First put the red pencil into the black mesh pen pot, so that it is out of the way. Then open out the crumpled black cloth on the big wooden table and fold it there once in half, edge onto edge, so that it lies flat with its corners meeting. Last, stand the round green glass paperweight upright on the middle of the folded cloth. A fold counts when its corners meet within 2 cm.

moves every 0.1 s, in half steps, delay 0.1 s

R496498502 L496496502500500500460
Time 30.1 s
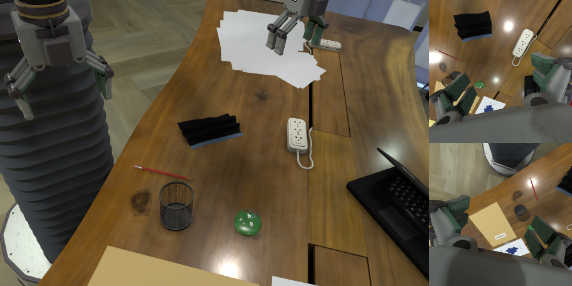C543 R446591362499600499584501554112e354514324 L558592437500600500584500554112e511525526

L490502499500498500460
L480514493500494500460
R497496499 L465532483500488500460
L449550473500484500460
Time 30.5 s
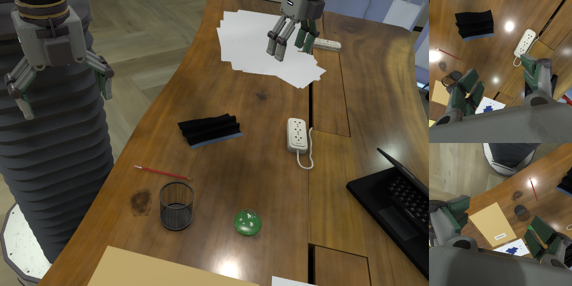C543 R446591362499600499584501554112e354514324 L555595436500600500582500557074e511526526

L434564468500480500466
L428570464499476498500
L428570464499476498500
L430570463500476500500
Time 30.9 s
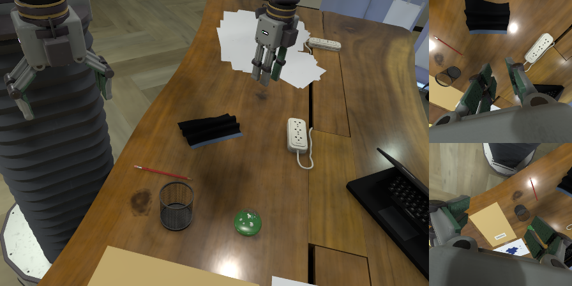C543 R446591362499600499584501554112e354514324 L540612427501600500570499571030e515531522

L428572464500476500500
L428572464500478500500
L428570464498478501500
L428570464498476501500
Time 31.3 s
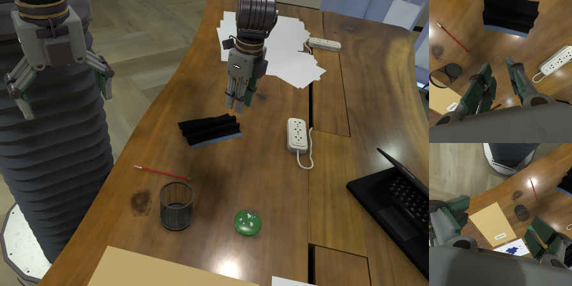C543 R446590362499600499584501554112e355514324 L526627420500600501558499581030e518541517

L427572463500476500500
L428572464500476500500
L431570465499476498500
L428570464499476498500
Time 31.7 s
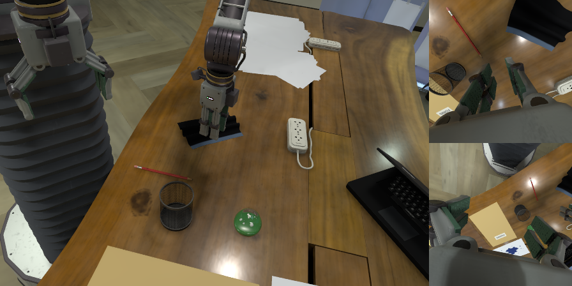C543 R446590362499600499584501554112e355514324 L509645410500600500540500592030e521563507

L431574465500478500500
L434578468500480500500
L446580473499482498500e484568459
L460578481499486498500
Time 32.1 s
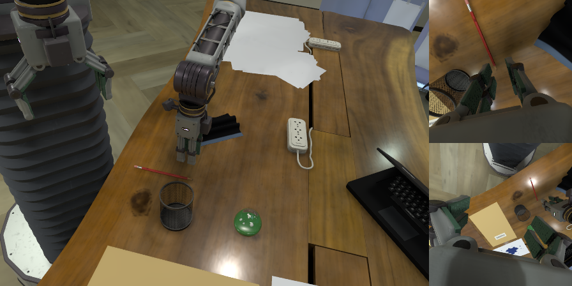C543 R446590362499600499584501554112e355514324 L496663403500600501525499597030e518580497

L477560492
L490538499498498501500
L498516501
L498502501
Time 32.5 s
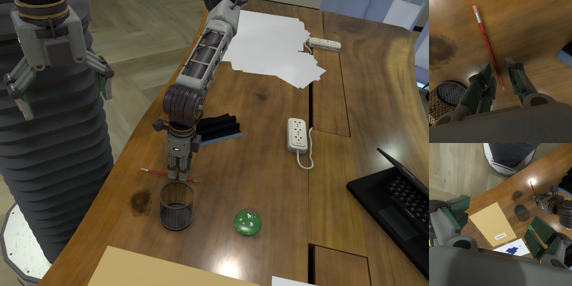C543 R446590362499600499584501554112e355514324 L493673402500600500522500598030e516586495

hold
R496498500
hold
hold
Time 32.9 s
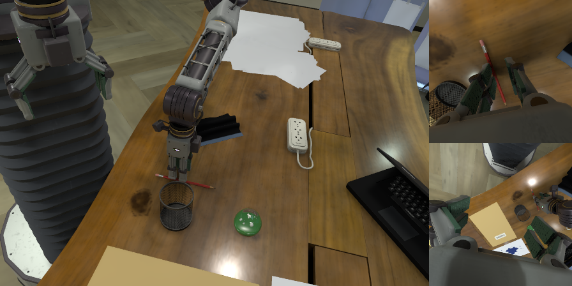C543 R446591362499600499584501554112e355514324 L493673402500600500522500598030e516586495

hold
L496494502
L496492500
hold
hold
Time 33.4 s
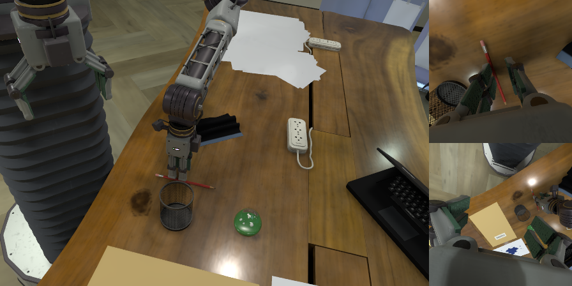C543 R446591362499600499584501554112e355514324 L493673402500600500522500598030e516586495

L498498501
L500498500
L505498497
L514496492
L531498485
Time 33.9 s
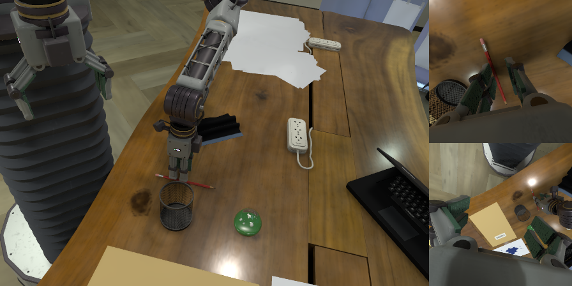C543 R446591362499600499584501554112e355514324 L494673401500600500522500598030e516586495

L546498477
L552498474499502498500
L548498476
L534498483
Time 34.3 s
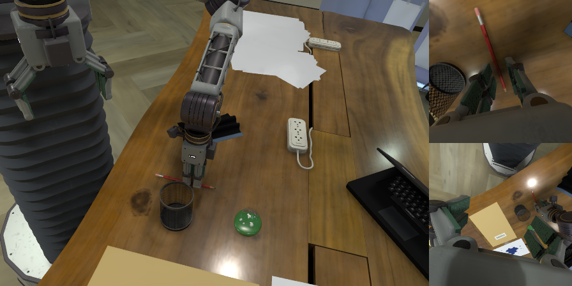C543 R446591362499600499584501554112e355514324 L504673396500600500523500597030e516586492

L519498489
L509496495
hold
hold
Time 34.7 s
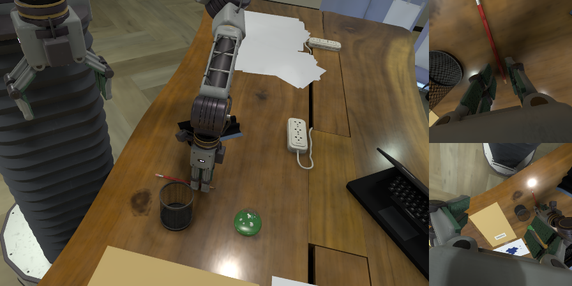C543 R446591362499600499584501554112e355514324 L509673394500600500523500597030e517587490

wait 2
L500500500502500499500
L504502500
L507502501
L505502502500498500500
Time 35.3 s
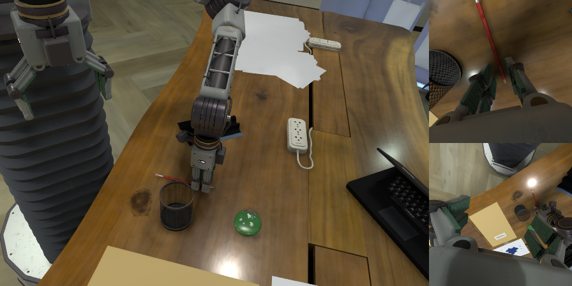C543 R446591362499600499584501554112e355514324 L509674394501600500523499597030e516587489

L503504501
L500506500
L497506499
L496506500500500500500
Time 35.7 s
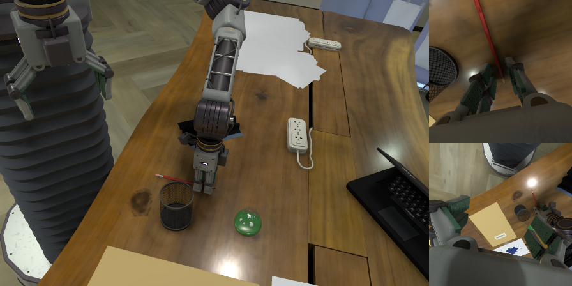C543 R446591362499600499584501554112e355514324 L511676394500600501522499598030e516588489

L496506502
L498496501
hold
hold
